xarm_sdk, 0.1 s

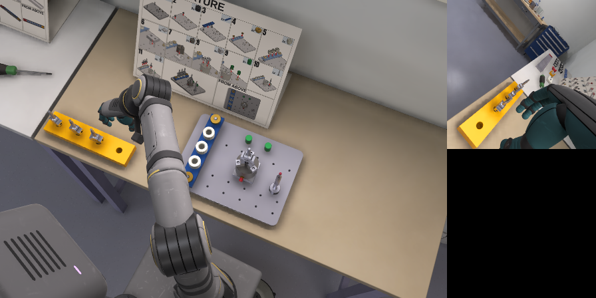R 306 349 169, 0 -1 -100, -13 99 -1, 43, tips 13 12 105, 18 67 106, 3 67 106. Base. Camera 9 -63 1126, 34 16 -93, 44 -90 1
arm.set_servo_cartesian([306.3, 348.7, 168.6, -179.4, -0.3, -172.3])
arm.set_gripper_position(450)
arm.move_thumb(12.5, 11.7, 104.9)
arm.move_index(17.8, 67.0, 105.8)
arm.move_middle(3.0, 66.9, 105.6)
base.move(0.0, 0.0, 0.0)

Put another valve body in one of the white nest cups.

arm.set_servo_cartesian([291.3, 404.1, 159.0, -180.0, 0.0, -171.8])
arm.set_gripper_position(448)
arm.move_thumb(12.4, 11.7, 104.9)
arm.move_index(17.8, 66.8, 105.8)
arm.move_middle(2.9, 66.7, 105.5)
base.move(0.1, 0.1, 0.0)
